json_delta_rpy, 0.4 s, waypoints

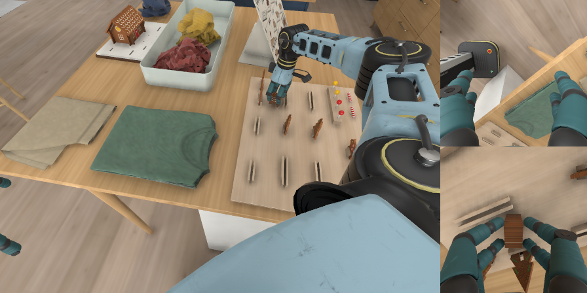R 476 -569 49, 0 0 -100, -37 93 0, 27, tips 19 -21 131, 19 22 131, -19 22 131, -19 -22 131. L 399 201 242, 0 0 -100, 100 1 0, 112, tips 19 66 131, 19 -66 131, -19 -66 131, -19 66 131. Base. Head -36 55. Camera 112 -43 579, 46 -33 -82, -58 -81 0

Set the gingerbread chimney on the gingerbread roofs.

{"right": {"position": {"x": 0.3, "y": -0.4, "z": 6.5}, "grip": 0.07, "thumb": {"thumb_x": 0.0, "thumb_y": 4.8, "thumb_z": -0.8}, "index": {"index_x": 0.0, "index_y": -7.2, "index_z": -1.6}, "middle": {"middle_x": 0.0, "middle_y": -4.8, "middle_z": -0.8}, "ring": {"ring_x": 0.0, "ring_y": 6.9, "ring_z": -1.3}}, "left": {"position": {"x": 0.0, "y": -0.1, "z": 0.0}, "rotation": {"roll": -0.1, "pitch": 0.0, "yaw": 0.0}, "thumb": {"thumb_x": 0.0, "thumb_y": -0.6, "thumb_z": 0.2}, "index": {"index_x": 0.0, "index_y": 0.3, "index_z": -0.3}, "middle": {"middle_x": 0.0, "middle_y": 0.1, "middle_z": 0.1}, "ring": {"ring_x": 0.0, "ring_y": 0.4, "ring_z": -0.2}}, "base": {"forward": 0.0, "left": -0.1, "turn_left": 0.0}}
